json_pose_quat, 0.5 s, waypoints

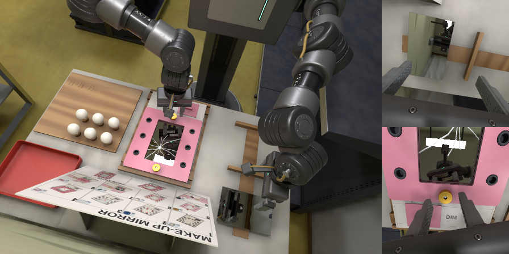R 473 -153 66, 0 0 -100, 24 -97 0, 45. L 697 147 146, 0 -1 -100, -100 9 0, 110. Base. Camera 899 -81 767, -48 0 -88, -18 98 10
{"right": {"position": [0.473, -0.153, 0.066], "rotation": [0.001, 0.992, 0.123, -0.003], "gripper": 0.045}, "left": {"position": [0.697, 0.147, 0.146], "rotation": [0.002, 0.675, -0.737, 0.003], "gripper": 0.110}, "base": [0.000, 0.000, 0.000]}

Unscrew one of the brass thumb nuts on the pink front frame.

{"right": {"position": [0.473, -0.153, 0.042]}, "left": {"position": [0.698, 0.147, 0.146]}}
